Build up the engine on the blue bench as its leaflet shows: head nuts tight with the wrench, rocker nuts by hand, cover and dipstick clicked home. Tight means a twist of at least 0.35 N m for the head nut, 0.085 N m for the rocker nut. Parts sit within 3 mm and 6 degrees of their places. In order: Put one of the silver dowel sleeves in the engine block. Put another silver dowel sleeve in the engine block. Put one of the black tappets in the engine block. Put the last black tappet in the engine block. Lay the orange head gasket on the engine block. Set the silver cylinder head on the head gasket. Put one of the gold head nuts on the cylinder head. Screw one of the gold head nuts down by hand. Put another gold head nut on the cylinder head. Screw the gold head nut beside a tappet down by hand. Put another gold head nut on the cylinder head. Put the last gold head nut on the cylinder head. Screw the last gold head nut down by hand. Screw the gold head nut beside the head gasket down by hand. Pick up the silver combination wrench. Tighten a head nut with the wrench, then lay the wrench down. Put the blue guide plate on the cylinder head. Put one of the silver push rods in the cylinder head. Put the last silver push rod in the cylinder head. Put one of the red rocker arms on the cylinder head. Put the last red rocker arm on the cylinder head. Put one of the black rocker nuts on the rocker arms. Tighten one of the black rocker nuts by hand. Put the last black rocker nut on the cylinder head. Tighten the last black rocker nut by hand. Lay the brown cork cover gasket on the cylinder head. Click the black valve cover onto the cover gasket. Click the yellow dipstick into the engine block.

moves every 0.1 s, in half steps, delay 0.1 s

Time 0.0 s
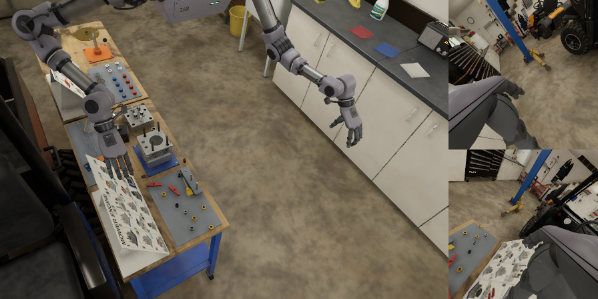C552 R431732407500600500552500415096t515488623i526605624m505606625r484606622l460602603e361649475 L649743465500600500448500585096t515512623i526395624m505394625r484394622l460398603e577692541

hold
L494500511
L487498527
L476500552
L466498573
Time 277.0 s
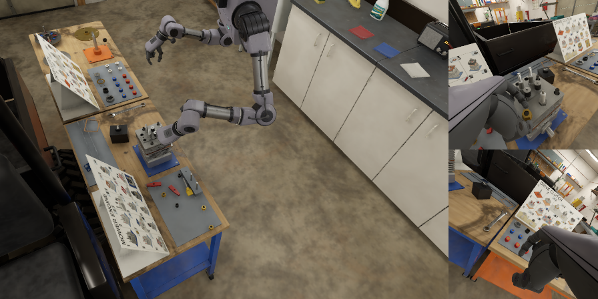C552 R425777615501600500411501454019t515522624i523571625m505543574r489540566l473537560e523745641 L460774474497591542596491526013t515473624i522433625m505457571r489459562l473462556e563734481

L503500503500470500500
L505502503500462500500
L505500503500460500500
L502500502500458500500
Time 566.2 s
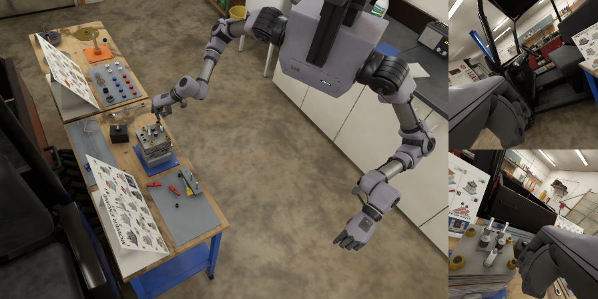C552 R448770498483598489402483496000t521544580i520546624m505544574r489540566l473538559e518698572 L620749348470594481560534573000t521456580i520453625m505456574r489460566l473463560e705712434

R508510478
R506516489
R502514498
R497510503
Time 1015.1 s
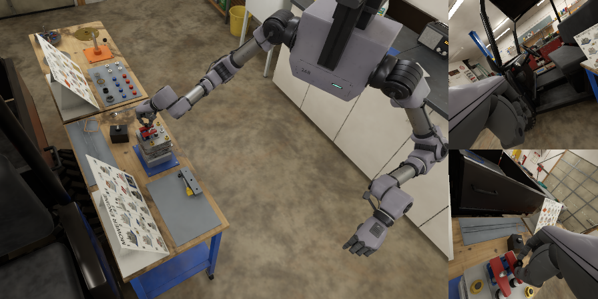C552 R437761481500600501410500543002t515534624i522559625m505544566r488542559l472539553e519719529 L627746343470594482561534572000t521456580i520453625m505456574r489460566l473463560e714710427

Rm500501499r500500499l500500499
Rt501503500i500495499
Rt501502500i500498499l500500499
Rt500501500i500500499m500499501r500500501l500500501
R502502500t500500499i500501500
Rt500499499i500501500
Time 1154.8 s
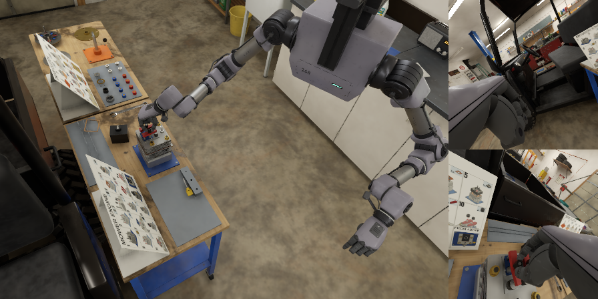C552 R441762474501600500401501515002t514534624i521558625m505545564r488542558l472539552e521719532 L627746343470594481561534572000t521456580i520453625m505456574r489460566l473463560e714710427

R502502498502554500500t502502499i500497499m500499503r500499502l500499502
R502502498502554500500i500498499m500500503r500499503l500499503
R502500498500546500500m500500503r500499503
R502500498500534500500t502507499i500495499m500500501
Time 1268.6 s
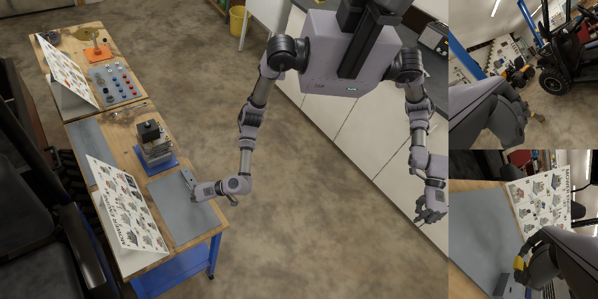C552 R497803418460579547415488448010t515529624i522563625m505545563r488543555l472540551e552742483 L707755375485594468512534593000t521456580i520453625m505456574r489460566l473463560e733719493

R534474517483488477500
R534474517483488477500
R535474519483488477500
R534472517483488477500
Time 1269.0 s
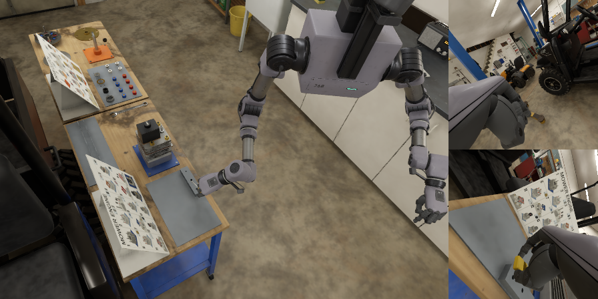C552 R505798421470589534419495442010t515529624i522563625m505545563r488543555l472540551e552740496 L707755375485594468512534593000t521456580i520453625m505456574r489460566l473463560e733719493

R534474517483490477500
R532476516483490477500
R530478514485490479500
R525480513486490483500
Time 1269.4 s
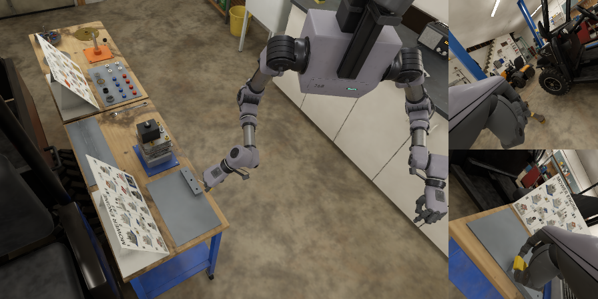C552 R512793424483596521423500436010t514529624i522563625m505545563r488543555l472540551e550736509 L707755375485594468512534593000t521456580i520453625m505456574r489460566l473463560e733719493

R521484510489494486500
R516490507494496489500
R509496502497498495500
R502498500
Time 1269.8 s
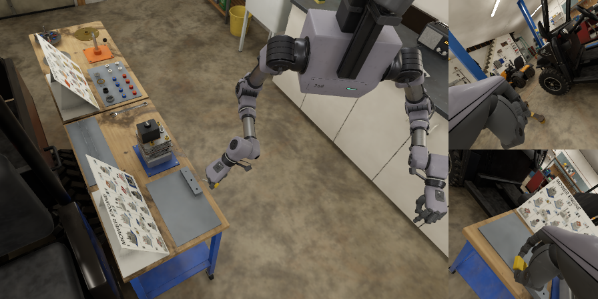C552 R517790425491599513426502432010t514529624i522563625m505545563r488543555l472540551e548733516 L707755375485594468512534593000t521456580i520453625m505456574r489460566l473463560e733719493

hold
hold
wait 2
B500499498
B500498492
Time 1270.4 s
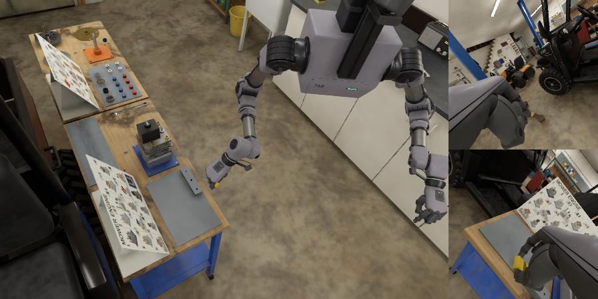C552 R517790425491599513426502432010t514529624i522563625m505545563r488543555l472540551e547732517 L707755375485594468512534593000t521456580i520453625m505456574r489460566l473463560e733719493

B501496482
B503494472
B504492462
B504491453
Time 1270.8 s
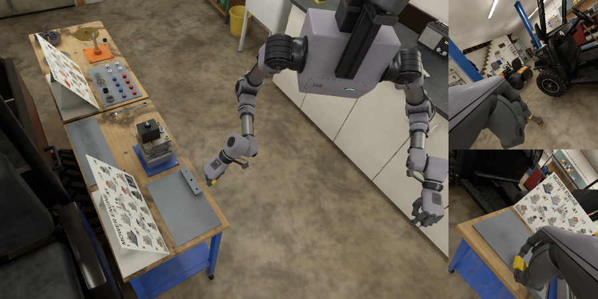C552 R513790430492599514423502436010t514529624i522563625m505545563r488543555l472540551e547732519 L700755371483594469516534593000t521456580i520453625m505456574r489460566l473463560e732719488

B505489444
B505488438
B506486432
B506485427
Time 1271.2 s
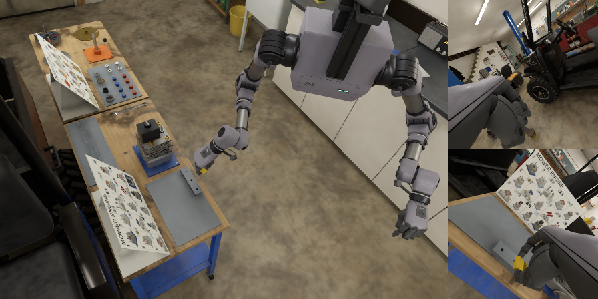C552 R501790445494599515414502448010t514529624i522563625m505545563r488543555l472540551e549732529 L677755358479594472530534589000t521456580i520453625m505456574r489460566l473463560e726719469

B507484422
B507483418
B507483417
B507482413
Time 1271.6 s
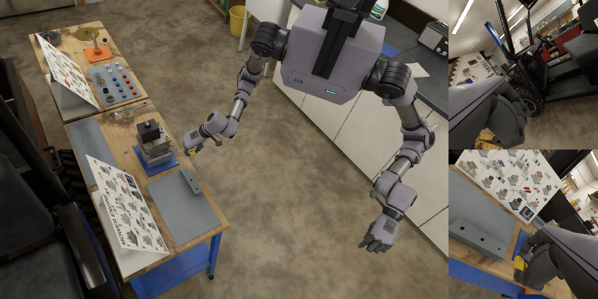C552 R488790470497599515405502468010t515529624i522563625m505545563r488543555l472540551e553732541 L641755347473594477549534580000t521456580i520453625m505456574r489460566l473463560e713719444

B507482414
B506483416
B506483417
B506484422
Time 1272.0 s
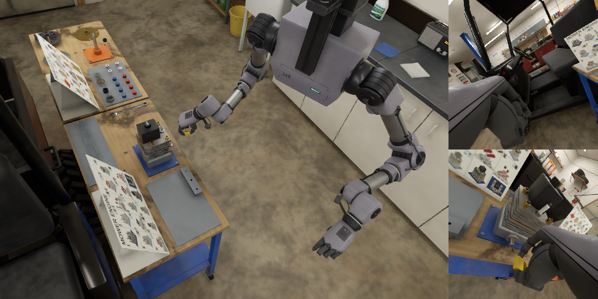C552 R480790501501599516400502493010t515529624i522563625m505545563r488543555l472540551e561732554 L598755343469594484567534566000t521456580i520453625m505456574r489460566l473463560e692719420

B506485428
B506487434
B506488438
B505490447
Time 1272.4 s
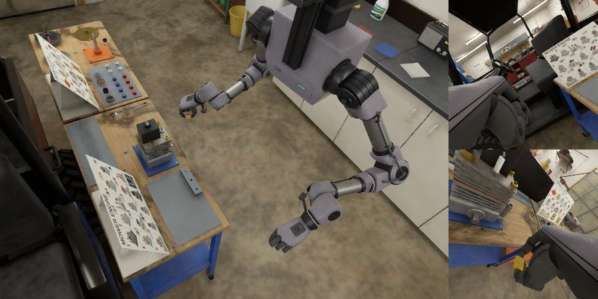C552 R480790528505599515401502514010t515529624i522563625m505545563r488543555l472540551e570732563 L562755349466594491580534550000t521456580i520453625m505456574r489460566l473463560e670719404

B504491456
B503493464
B502495474
B501497483
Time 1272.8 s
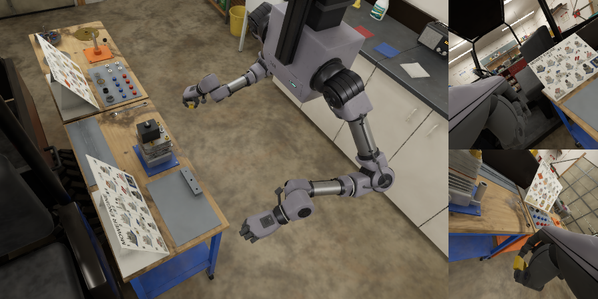C552 R483790545506599514404502527010t515529624i522563625m505545563r488543555l472540551e577732567 L540755357465594496586534539000t521456580i520453625m505456574r489460566l473463560e654719397

hold
hold
hold
hold
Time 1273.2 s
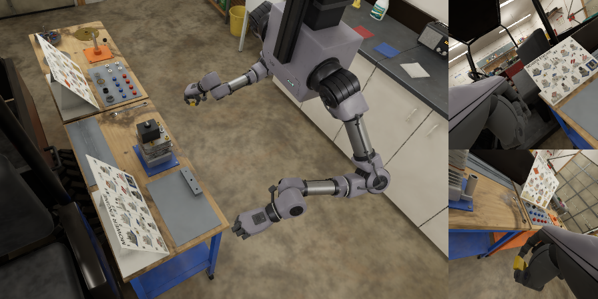C552 R484790549507599514405502530010t515529624i522563625m505545563r488543555l472540551e579732568 L535755359465594497587534536000t521456580i520453625m505456574r489460566l473463560e651719395

hold
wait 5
R489502496494496501500
R477504489490492500500
R462504484482488502500
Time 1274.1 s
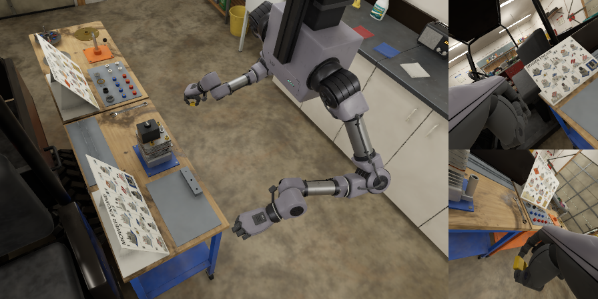C552 R483790548507599513404502529010t515529624i522563625m505545563r488543555l472540551e578732568 L536755359465594497587534536000t521456580i520453625m505456574r489460566l473463560e651719395

R452504477476484503500
R452502476474484502500
R453500471471484500500
R454496469471486500500
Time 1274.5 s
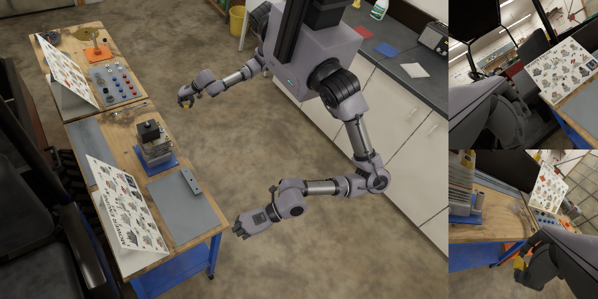C552 R475791543505600499402505519010t514529624i522563625m505545563r488543555l472540551e570731574 L536755359465594497587534536000t521456580i520453625m505456574r489460566l473463560e651719395

R457492470471488500500
R458490468469490498500t504517495i499485495
R458486468469492498500
R460484468469494498500
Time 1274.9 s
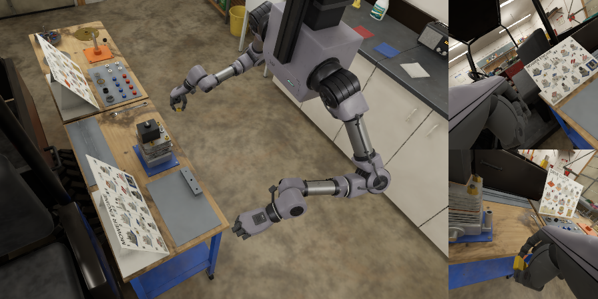C552 R465790536507597479401509508010t515529624i522563625m505545563r488543555l472540551e560729580 L536755359465594497587534536000t521456580i520453625m505456574r489460566l473463560e651719395

R462482467469494498500
R464478467467496497500
R467476468469498496500
R469476470469498496500t504515495
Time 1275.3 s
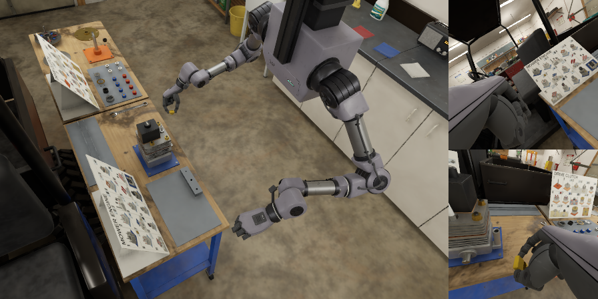C552 R458786528510590458401511502010t515529624i522563625m505545563r488543555l472540551e551727584 L535755359465594497587534536000t521456580i520453625m505456574r489460566l473463560e651719395

R466474466469498496500
R467472468468500495500
R469470468468502495500
R472470467468502495500t502517495i498484494
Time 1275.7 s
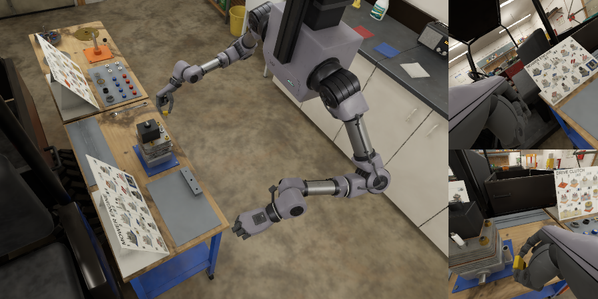C552 R451780521513578439401515498010t516529623i522563625m505545563r488543555l472540551e543726585 L535755359465594497587534536000t521456580i520453625m505456574r489460566l473463560e651719395

R474470465470502494500
R474468467470504494500
R474468467471504496500
R474476465477502497500
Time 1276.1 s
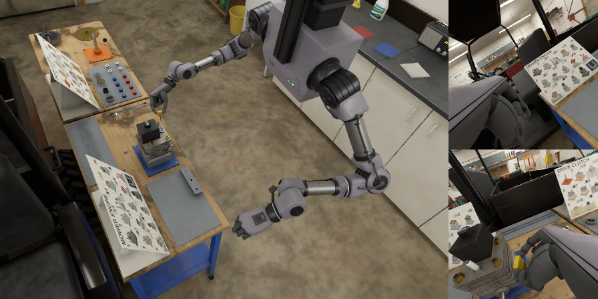C552 R445773513514562423402518496010t514529623i522563625m505545563r488543555l472540551e537725584 L535755359465594497587534536000t521456580i520453625m505456574r489460566l473463560e651719395

R474484463483502497500
R477494470
R483502477498500498500
R489504488
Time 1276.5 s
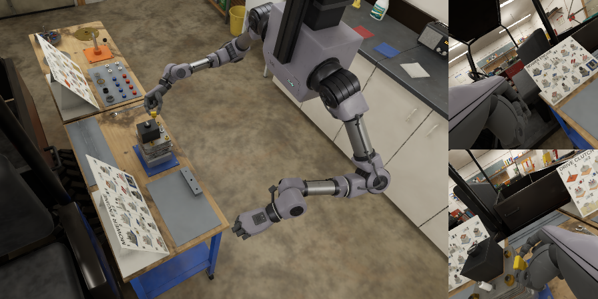C552 R440769505514551415402520495010t514529623i522563625m505545563r488543555l472540551e533728579 L535755359465594497587534536000t521456580i520453625m505456574r489460566l473463560e651719395

hold
hold
hold
hold
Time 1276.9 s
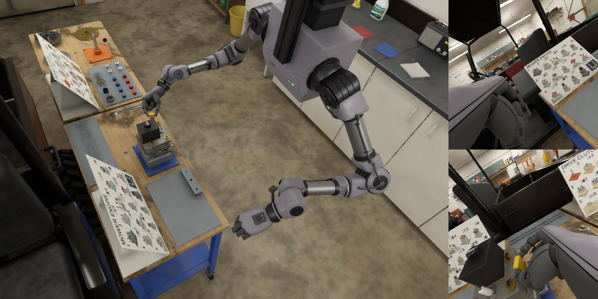C552 R439770504515551415402520495010t514529623i522563625m505545563r488543555l472540551e532729576 L535755359465594497587534536000t521456580i520453625m505456574r489460566l473463560e651719395

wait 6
R500500498
hold
hold
R500504500
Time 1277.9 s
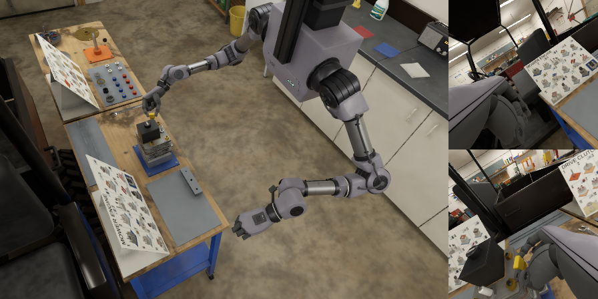C552 R439770504515551415402520495010t514529623i522563625m505545563r488543555l472540551e532729576 L536755359465594497587534536000t521456580i520453625m505456574r489460566l473463560e651719395

R500508500
R500514500
R500518500
R500520500
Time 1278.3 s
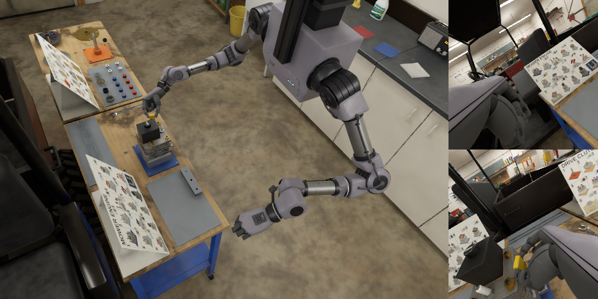C552 R439772504515551415402520495010t514529623i522563625m505545563r488543555l472540551e532730575 L535755359465594497587534536000t521456580i520453625m505456574r489460566l473463560e651719395

R500518498
R500518500
R500518500
R500518500
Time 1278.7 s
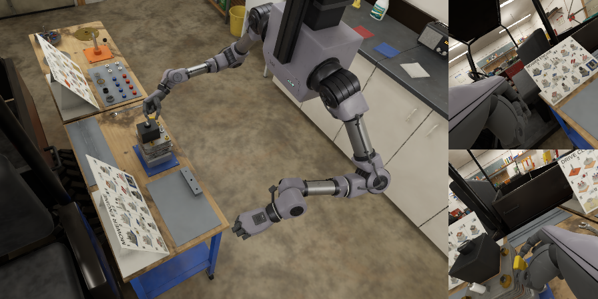C552 R439776504515551415402520495010t514529623i522563625m505545563r488543555l472540551e532731573 L535755359465594497587534536000t521456580i520453625m505456574r489460566l473463560e651719395

R500516500t505516495
R500512500
R500510500
hold
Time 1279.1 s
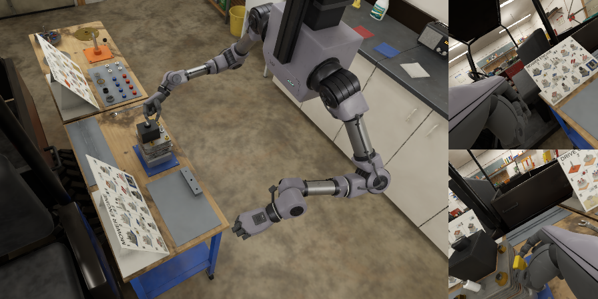C552 R439779504515551415402520495010t516529623i522563625m505545563r488543555l472540551e532731572 L536755359465594497587534536000t521456580i520453625m505456574r489460566l473463560e651719395

Rt503517495i499483494
hold
hold
hold
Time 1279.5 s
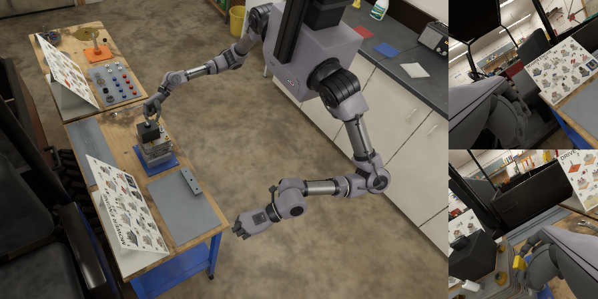C552 R439779503515551415402520495010t516529623i522563625m505545563r488543555l472540551e532732571 L535755359465594497587534536000t521456580i520453625m505456574r489460566l473463560e651719395

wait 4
R498504500
R498508502
R498512502
R498516502
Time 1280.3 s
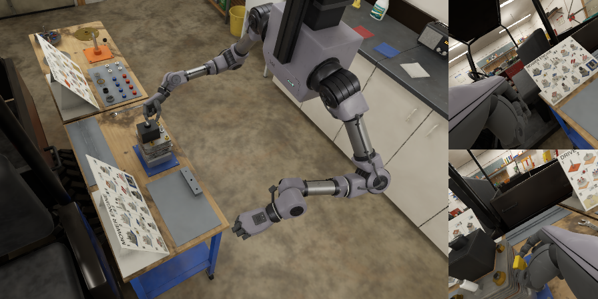C552 R439780504515551415402520495010t516529623i522563625m505545563r488543555l472540551e532732571 L535755359465594497587534536000t521456580i520453625m505456574r489460566l473463560e651719395

R498520500t502516495
R498520498
R498520498
R500518500
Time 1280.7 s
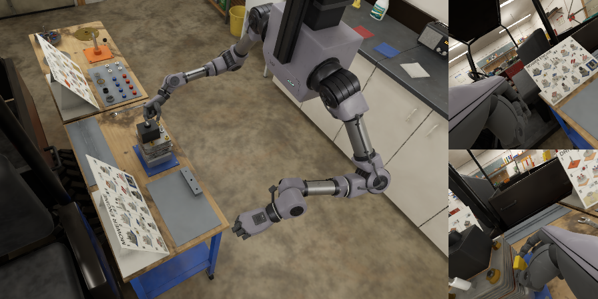C552 R438784504515551415402520495010t514529623i522563625m505545563r488543555l472540551e531732569 L536755359465594497587534536000t521456580i520453625m505456574r489460566l473463560e651719395

R500518500
R500516500
R500512500
R500508502
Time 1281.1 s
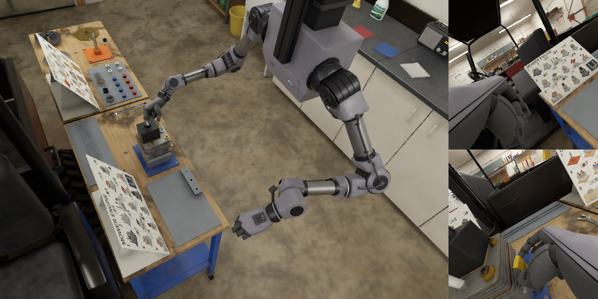C552 R438787504515551415402520495010t515528623i522563625m505545563r488543555l472540551e531733567 L535755359465594497587534536000t521456580i520453625m505456574r489460566l473463560e651719395

R502508502
hold
hold
hold
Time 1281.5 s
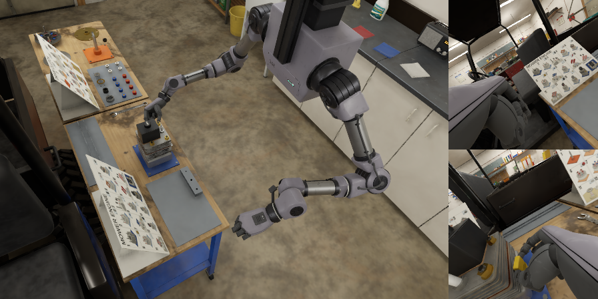C552 R439789504515551415402520495010t514528623i522563625m505545563r488543555l472540551e531733567 L536755359465594497587534536000t521456580i520453625m505456574r489460566l473463560e651719395

hold
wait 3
Rt504517495i499485494
Rt503514496i499488496
Rt501505499i499495499
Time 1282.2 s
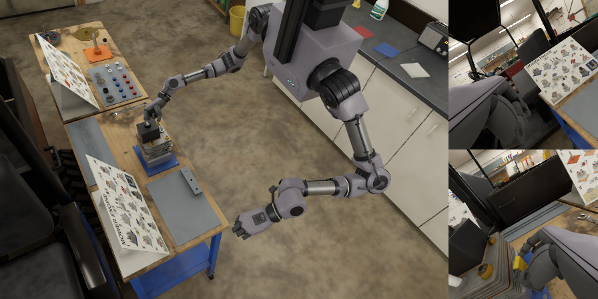C552 R438789504515551415402520495010t514528623i522563625m505545563r488543555l472540551e531733567 L536755359465594497587534536000t521456580i520453625m505456574r489460566l473463560e651719395

Rt500499500i500500501
Ri500501500
Rt500499500
Rt500499500i500500499
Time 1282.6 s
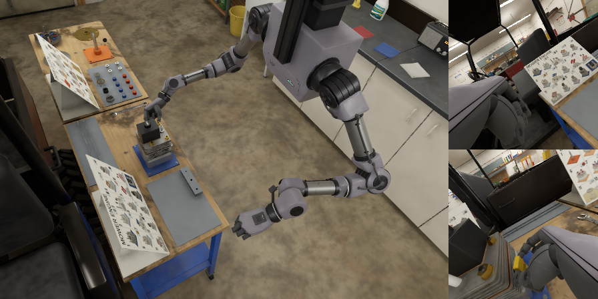C552 R438789504515551415402520495013t514527624i522564626m505545563r488543555l472540551e531733567 L535755359465594497587534536000t521456580i520453625m505456574r489460566l473463560e651719395

Rt500498500i500502500
Rt500497500i500503500
Rt500498500
Ri500502500m500499504r500498503l500499503
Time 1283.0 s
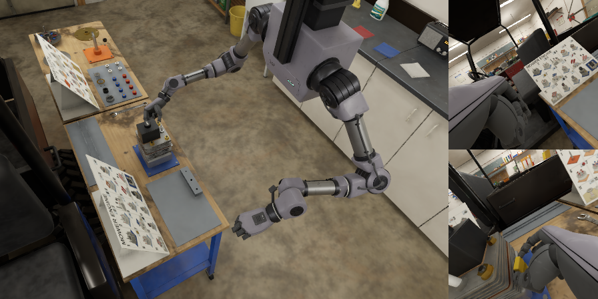C552 R438789504515551415402520495016t514525624i522566625m505545563r488543555l472540551e530733567 L535755359465594497587534536000t521456580i520453625m505456574r489460566l473463560e651719395

Rt501500500i500502500m500498507r500497506l500499504
R500500500502494508500i500502500m500498508r500498507l500499504
R500500500504488518500t501499501m500500506r500499506l500499505
R498498498508480517500m500501505r500499505l500499504
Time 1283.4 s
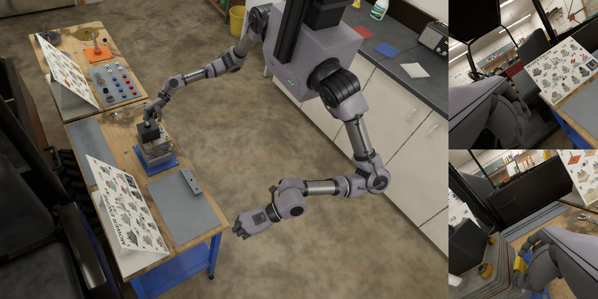C552 R439789504515552416402518494017t515524624i522569625m505543569r489541561l473539554e530733567 L536755359465594497587534536000t521456580i520453625m505456574r489460566l473463560e651719395

R498498498512474510500l500499504
R495498497515470505500r500500502
R495498497515470505500
R495498497516470507500
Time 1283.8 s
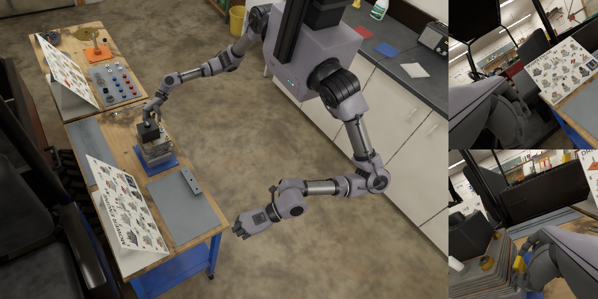C552 R438789504524560423403511478019t515523625i523570625m505544574r489540566l473538559e526732566 L535755359465594497587534536000t521456580i520453625m505456574r489460566l473463560e651719395

R495498497516468507500
R495498495516468507500
R495498495514468509500
R497498495515468511500
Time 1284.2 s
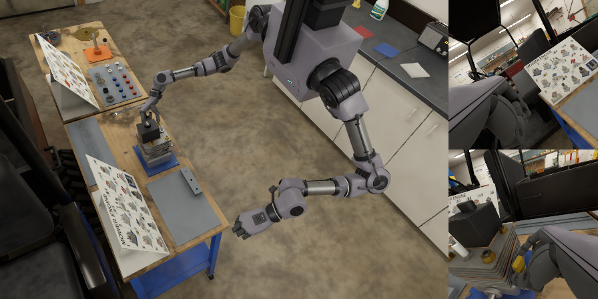C552 R438789504536569437410509458019t515523625i523570625m505544574r489540566l473538559e518731562 L535755359465594497587534536000t521456580i520453625m505456574r489460566l473463560e651719395

R499498496513468512500
R499498494513468512500
R499500496513468512500t500501500
R497500495511470512500i500499500
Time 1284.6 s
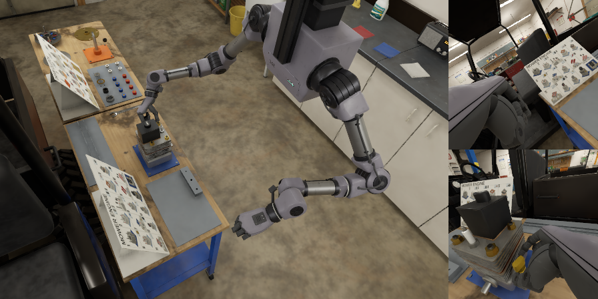C552 R438789503543577453421507440019t515523625i523570625m505544574r489540566l473538559e513729557 L535755359465594497587534536000t521456580i520453625m505456574r489460566l473463560e651719395

R499498496508474510500t500502500
R499498496508478510500t500503500i500498500
R500500498506482507500t500508499i499494499m500500499r500500498l500500499
R500500498503490503500t500501500i500500501m500500501r500499500l500500501
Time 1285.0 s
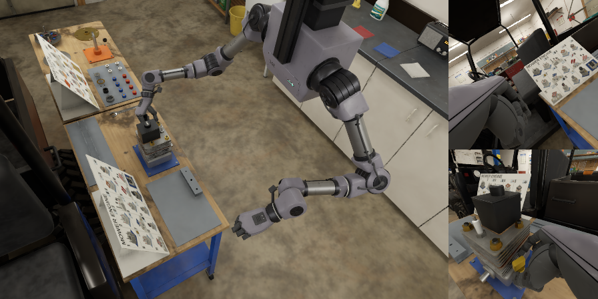C552 R438789503544584467433506426016t515525625i522569625m505544574r489540566l473538559e509728552 L535755359465594497587534536000t521456580i520453625m505456574r489460566l473463560e651719395

Rt500498500i500501500r500500501l500500501
Rm500500501r500500501l500500501
Ri500501500
Rl500500499
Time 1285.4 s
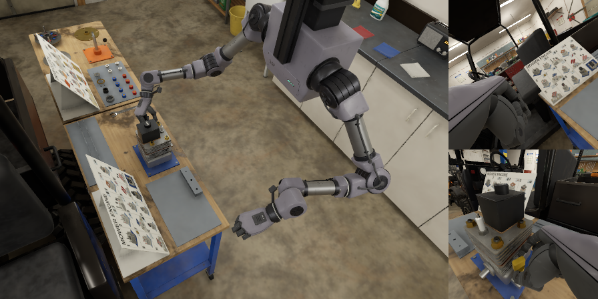C552 R438789503544585470436506423015t515525624i522568625m505544575r489540566l473538560e508728551 L536755359465594497587534536000t521456580i520453625m505456574r489460566l473463560e651719395

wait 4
Rt500501500i500498500
Rt500505500i499495500
Rt500508500i499494500
Rt500505500i499494500
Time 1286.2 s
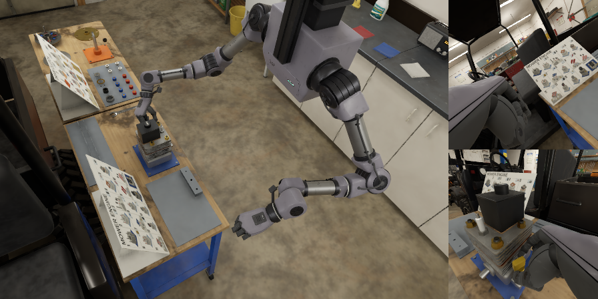C552 R438789503544585470436506423012t515527624i522565626m505544575r489540566l473538559e508728551 L535755359465594497587534536000t521456580i520453625m505456574r489460566l473463560e651719395

Rt500504500i499494500
Rt500504500
Rt500505499i499495498m500500499
Rt501511497i499489496m500500497r500500497l500500498
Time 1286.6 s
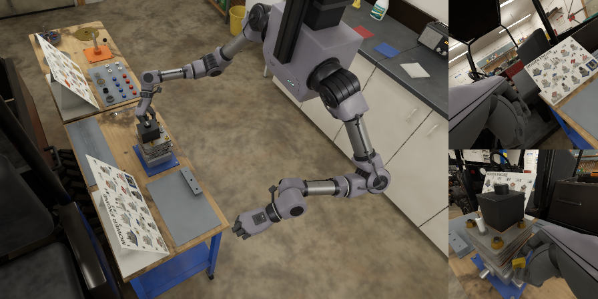C552 R438789503544585470436506423003t515533625i521559626m505544575r489540566l473538559e508728551 L535755359465594497587534536000t521456580i520453625m505456574r489460566l473463560e651719395

Rt501514496i499486495
Rm500500497r500500497l500500497
Rt502513496m500500497r500500497
Rt502511496i499490496m500500497r500500497l500500498
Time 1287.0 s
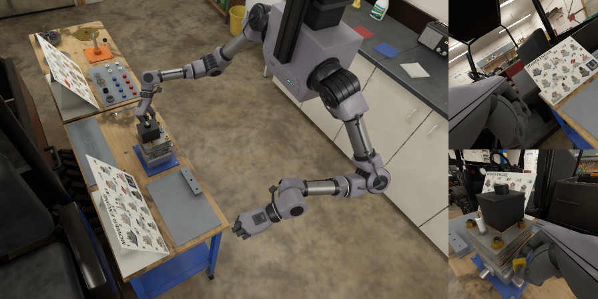C552 R438789503544585470436506423000t514535624i521556625m505544571r489540563l473538557e508728551 L536755359465594497587534536000t521456580i520453625m505456574r489460566l473463560e651719395

Rt502508497i499493497m500500497r500500497l500500498
Rt502506498i500494498m500500497r500501497l500500498
Ri500495498m500500497l500501498
Rt502508498i500493498m500500497r500501498l500501498
